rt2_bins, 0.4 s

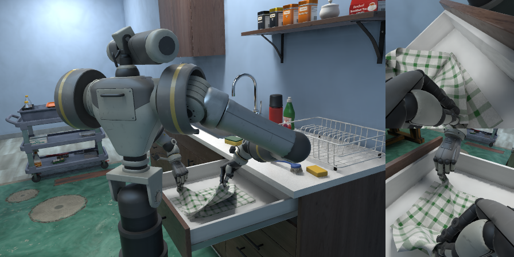R 383 -182 896, -52 16 -84, 60 77 -22, 0, tips 12 30 105, 20 39 104, 6 39 106, -8 36 47, -18 35 43. L 436 48 830, -1 1 -100, 64 77 0, 0, tips 9 -35 106, 16 -43 106, 5 -43 107, -8 -35 47, -18 -35 43. Camera -672 -493 1425, 90 37 -25, 36 -93 -6

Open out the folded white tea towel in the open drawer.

0 128 128 128 128 128 128 255 128 128 128 128 128 128 128 128 128 128 128 128 128 128 128 128 128 132 128 128 128 255 128 128 128 128 128 128 128 128 128 127 127 127 128 128 128
